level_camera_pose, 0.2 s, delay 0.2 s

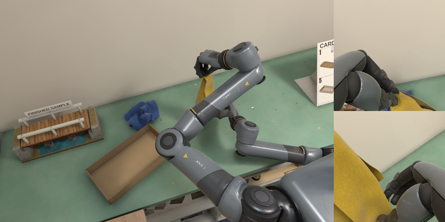R 147 932 758, -77 47 44, 49 0 87, 27, tips 17 24 124, 25 68 125, 6 68 125, -15 69 121. L 101 697 756, -19 97 17, 71 25 -66, 0, tips 16 -40 124, 24 -52 125, 6 -48 125, -13 -47 121. Camera 1027, -5 77 63, 100 7 0
R537733440423547544549500587027t500500500i500500500m500500500r500500500 L525674439481597517571525434000t500500500i500500500m500500500r500500500

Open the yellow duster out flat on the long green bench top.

R537733440423547544549500587014t500506500i500493500m500492500r500493500 Lt503482493i499512495m500505497
